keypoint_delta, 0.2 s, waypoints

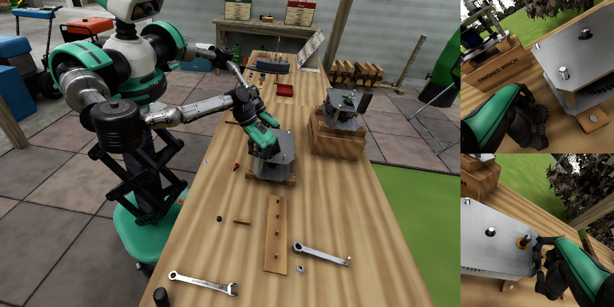R 131 486 598, 0 100 0, 88 0 -47, 6, tips 6 32 107, 30 61 108, 6 44 70, -10 42 63, -22 40 57. L 197 589 838, -4 98 -20, -98 0 19, 30, tips 16 -15 108, 16 -79 108, 6 -43 75, -10 -40 66, -21 -39 60. Base. Camera 1447, 3 62 78, 100 -5 0

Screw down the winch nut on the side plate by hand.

R500499500505501497496501503t506507499i496492498m500500500r500500500l500500500 L500499500495501501504501499t500500500i500501500m500500500r500500500l501500500
